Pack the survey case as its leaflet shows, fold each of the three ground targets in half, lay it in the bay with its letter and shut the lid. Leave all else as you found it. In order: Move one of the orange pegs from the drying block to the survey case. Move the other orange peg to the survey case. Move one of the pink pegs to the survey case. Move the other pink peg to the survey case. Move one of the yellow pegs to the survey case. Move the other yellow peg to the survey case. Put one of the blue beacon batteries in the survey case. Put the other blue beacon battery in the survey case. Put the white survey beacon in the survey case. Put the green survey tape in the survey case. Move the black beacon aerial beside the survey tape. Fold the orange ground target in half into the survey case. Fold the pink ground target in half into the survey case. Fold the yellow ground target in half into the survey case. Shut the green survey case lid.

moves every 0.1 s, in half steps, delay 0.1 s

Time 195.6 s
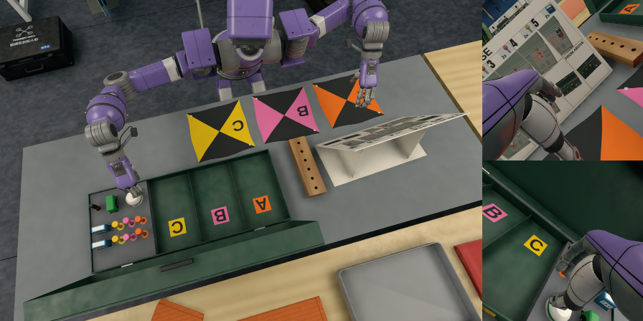C568 R407716319499600499536499407034t515523625i524572625m506571625r490541566e383698407 L608717408500600500496500600096t515512623i521394624m504394625r487393622e613692503

R529500508502486498500
R512500505
R504500502500498500500
hold
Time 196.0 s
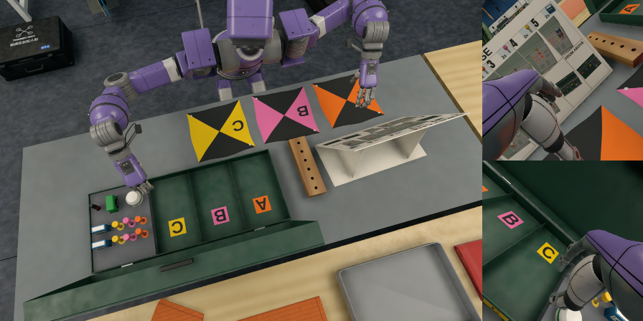C568 R411716321500600500542500409034t515523625i524572625m506571625r490541566e383699407 L608717408500600500496500600096t515512623i521394624m504394625r487393622e613692503

hold
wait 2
B499502500
B498505500
B496508500
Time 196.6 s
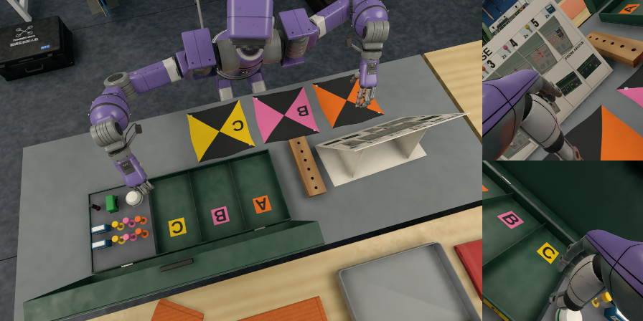C568 R411716321500600500542500409034t515523625i524572625m506571625r490541566e384699407 L608717409500600500496500600096t515512623i521394624m504394625r487393622e614692503

B495511501
B493515501
B491518501
B490521500
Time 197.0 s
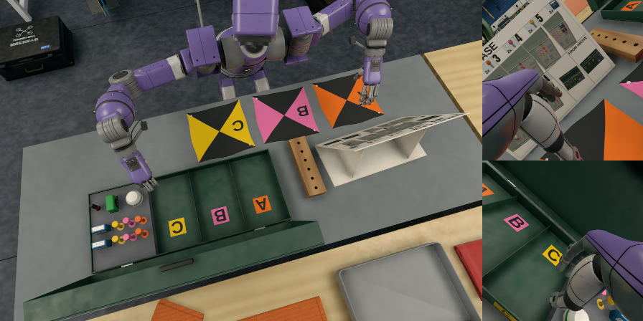C568 R416716324500600500542500409034t515523625i524572625m506571625r490541566e387699409 L613717412500600500495500600096t515512623i521394624m504394625r487393622e617692506

B488524500
B487527501
B486529501
B485531501
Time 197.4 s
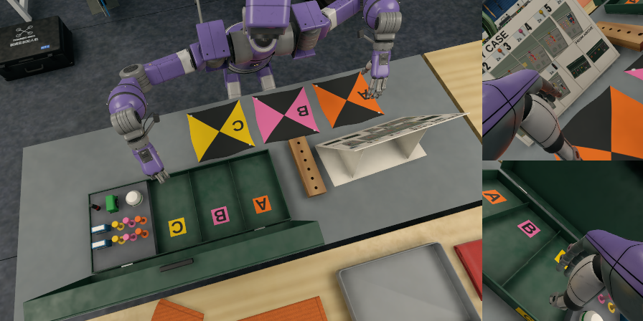C568 R425716331500600500542500409034t515523625i524572625m506571625r490541566e396699416 L622717420500600500495500600096t515512623i521394624m504394625r487393622e626692513

B484534501
B483536501
B483537501
B482538502
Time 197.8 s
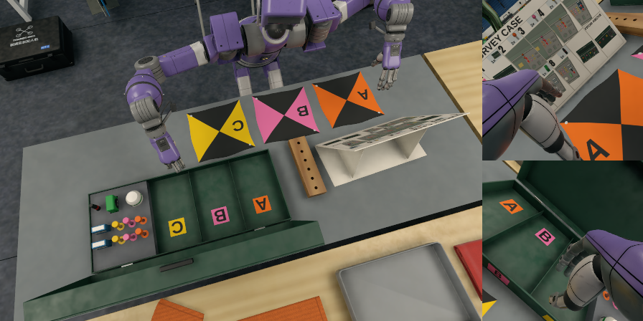C568 R438716341500600500542500409034t515523625i524572625m506571625r490541566e408699425 L635717430500600500495500600096t515512623i521394624m504394625r487393622e638692523

B481539502
B481539501
B480541501
B480541501
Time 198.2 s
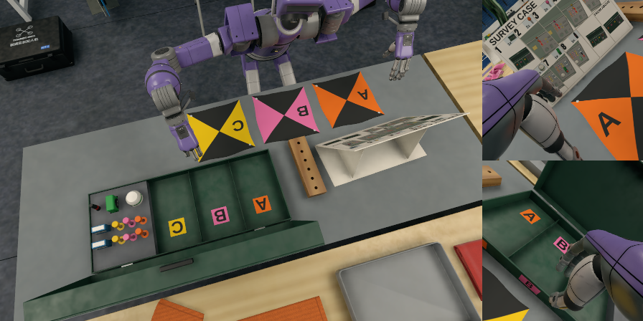C568 R455716353500600500543500410034t515523625i524572625m506571625r490541566e426699439 L651717443500600500494500600096t515512623i521394624m504394625r487393622e655692538

B480541501
B481540501
B481540502
B482538502
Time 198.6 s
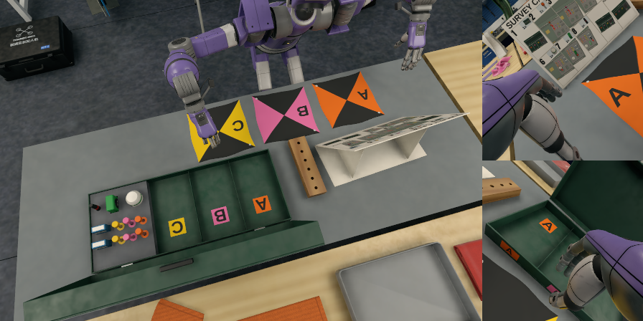C568 R468716363500600500543500410034t515523625i524572625m506571625r490541566e438699448 L664717454500600500494500600096t515512623i521394624m504394625r487393622e666692547

B482537501
B483536501
B484534501
B485532501
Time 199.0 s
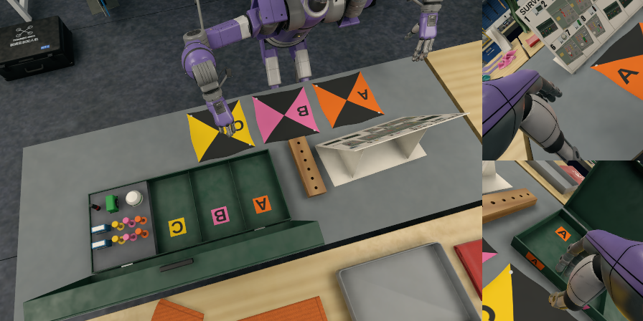C568 R484716375500600500543500410034t515523625i524572625m506571625r490541566e455699461 L679717467500600500494500600096t515512623i521394624m504394625r487393622e683692561

B485530501
B486528501
B488524501
B490521501
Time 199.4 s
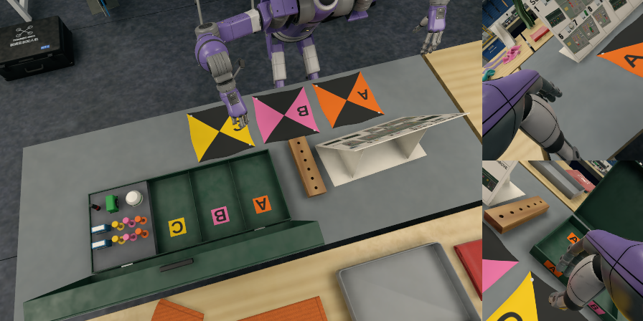C568 R495716383500600500544500410034t515523625i524572625m506571625r490541566e465699469 L690717476500600500493500600096t515512623i521394624m504394625r487393622e693692570

B491519501
B493516500
B494512500
B496509500
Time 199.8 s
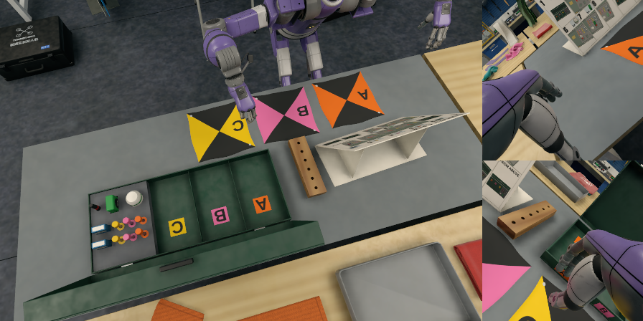C568 R500716388500600500544500410034t515523625i524572625m506571625r490541566e470699472 L695717480500600500493500600096t515512623i521394624m504394625r487393622e697692574

B497505500
hold
hold
hold
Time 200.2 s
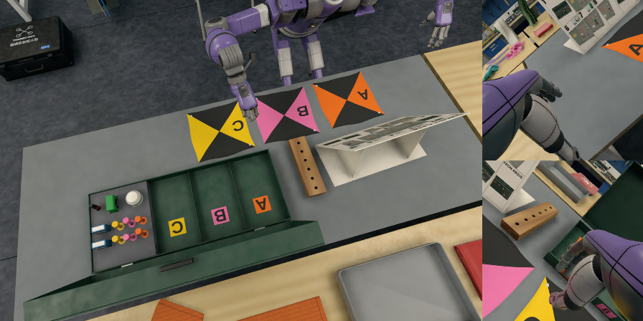C568 R501716389500600500544500410034t515523625i524572625m506571625r490541566e472699474 L696717481500600500493500600096t515512623i521394624m504394625r487393622e699692576

R500500500
hold
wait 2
E508503
E525510
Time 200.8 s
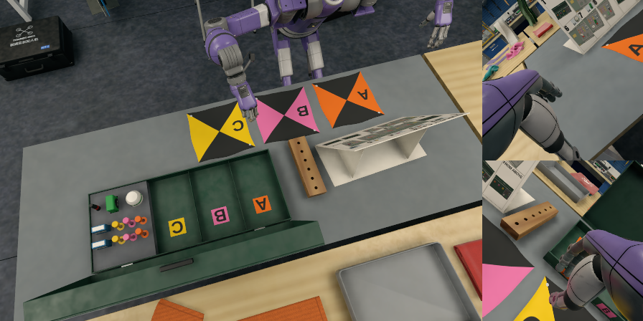C568 R501716389500600500544500410034t515523625i524572625m506571625r490541566e472699474 L696717481500600500493500600096t515512623i521394624m504394625r487393622e699692576

E540516
E541517
hold
hold
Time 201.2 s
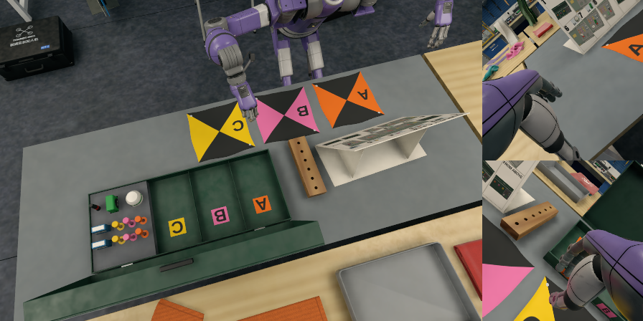C568 R501716389500600500544500410034t515523625i524572625m506571625r490541566e472699474 L696717481500600500493500600096t515512623i521394624m504394625r487393622e699692576

hold
hold
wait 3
Rt500499500i500501500
Rt500493501i500509502m500505501r500499504
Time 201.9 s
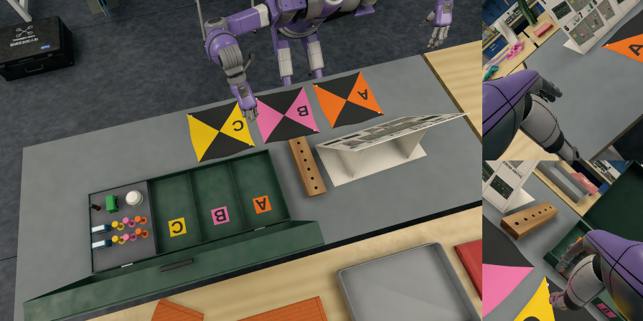C568 R501716389500600500544500410034t515523625i524572625m506571625r490541566e472699474 L696717481500600500493500600096t515512623i521394624m504394625r487393622e699692576

Rt500481501i499517502m499516502r499498521
Rt500472499i498527499m498526501r498522548
Rt500473497i497524497m498528499r497558550
Ri498516497r499560531
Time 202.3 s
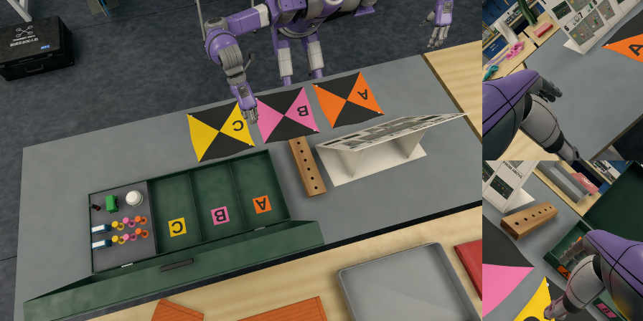C568 R501716389500600500544500410079t515500625i522595627m505592627r489548605e472699474 L696717481500600500493500600096t515512623i521394624m504394625r487393622e699692576

Rm499509498
Rr500516498
Rr500509498
hold
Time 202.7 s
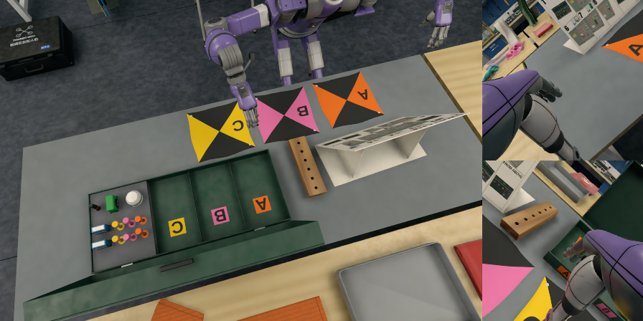C568 R501716389500600500544500410096t515488623i521605624m504606625r488602622e472699474 L696717481500600500493500600096t515512623i521394624m504394625r487393622e699692576

R506502501500498500500t500510501i500494501m500494500r500495500 L496500498500502500500t500495501i500505501m500506500r500506500
R518502502500494500500t500516501i500489501m500488500r500488500 L489502494500506500500t500489501i500511501m500511500r500511500
R534504504500486500500t500515501i500489500m500487500r500488500 L479504489500512500500t500489501i500512501m500512500r500512500
R552506507500480500500t500512500i500493499m500488500r500489500 L468506484500518500500t500488500i500512500m500512500r500512500
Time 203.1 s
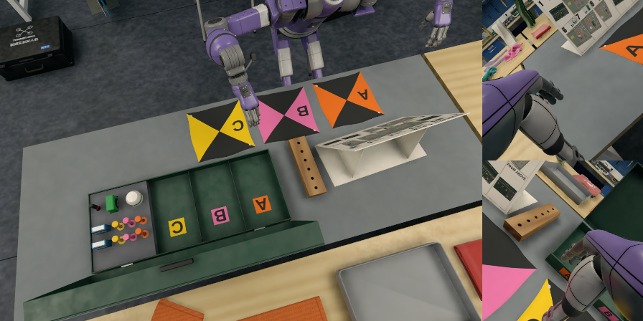C568 R504716389500600500547500411081t515500624i521595627m504597625r488596622e472699474 L695717480500600500496500600086t515504624i521403626m504402625r488402622e700692575

R569506509500474500500i500492499m500489500r500490500 L459508476500524500500t500489500i500511500m500512500r500512500
R588506509500468500500i500495500m500495500r500495500 L449510471500530500500t500491500i500504500m500502500r500506500
R597506511500464500500i500495500m500496500r500497500 L444510468500534500500t500498500m500501500r500501500
R603508515500462500500t500504500i500499500m500499500 L442512468500536500500t500497500i500502500m500502500r500502500
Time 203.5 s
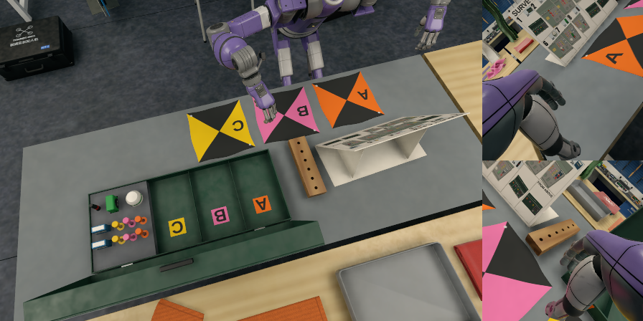C568 R522718392500600500566500425062t515509624i521587625m504586625r488586622e475703467 L684719474500600500518500598064t515492624i521413626m504412625r488413622e705693567

R599508515500464500500t501508500i500497500m500498500 L443510470500534500500t501484499i500510499m500507499r500502500
R595506514502464498500t500499500i500498500m500499500e532516454 L443510470500532500500t500499500i500501500m500502500
R595508512502464498500t500497500 L441510470500534500500i500499500m500501500
R593508512500464500500 L441510470500534502500
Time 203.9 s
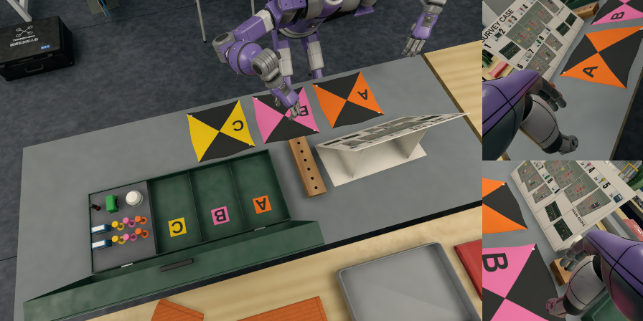C568 R540719394500600500582500442057t515512624i521584625m504584625r488585622e480706460 L674721469501600500539499592054t516485624i521418625m504416625r488415622e709693558

R597508515500462500500 L439512470500534502500
R599508515500462498500 L439514470498534500500
R597510513500466498500 L437514474498534500500
R600516509500466500500 L428518479500534502500
